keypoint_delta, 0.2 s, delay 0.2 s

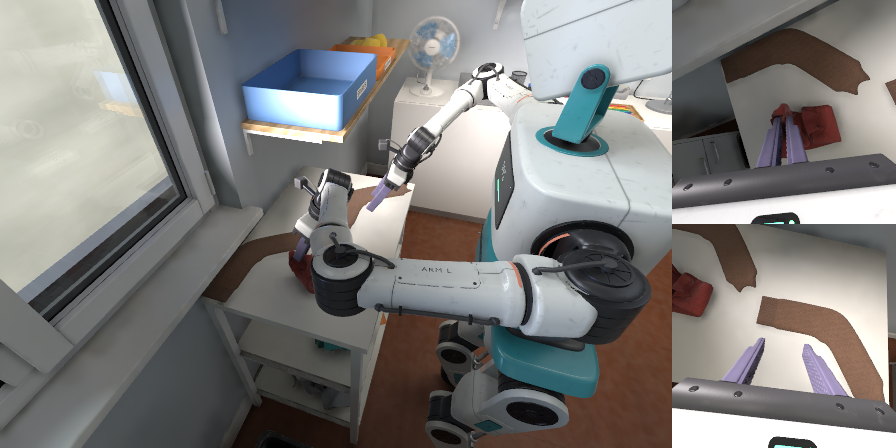R 107 662 864, -45 88 14, 29 -1 96, 67. L -113 654 618, -39 92 7, 51 15 85, 8. Base. Camera 1545, -2 66 75, 100 2 0

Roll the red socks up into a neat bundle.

R520497526501501488500501504 L534522564486497461497493466 B500500500
